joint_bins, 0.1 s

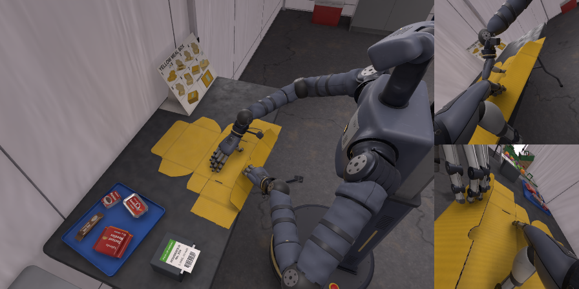R joints 55 25 -75 83 69 -48 -17, 541 2 757, 2 2 -100, 38 93 3, 96, tips 15 -37 105, 25 136 106, 3 143 111, -16 138 105, -31 125 83. L joints 32 61 -72 133 17 -39 41, 380 104 801, 18 -17 -97, -68 69 -25, 96, tips 15 12 123, 21 -106 124, 4 -107 125, -13 -107 121, -28 -104 102. Torso joints 659. Base. Camera 260 770 1759, 28 -62 -73, -92 -38 -3

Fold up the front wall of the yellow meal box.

128 128 128 128 128 128 128 255 128 128 128 128 128 128 128 128 128 128 128 128 128 128 128 130 125 127 126 131 123 127 255 128 128 128 128 128 128 128 128 128 128 128 128 128 128 128 128 128 128 128
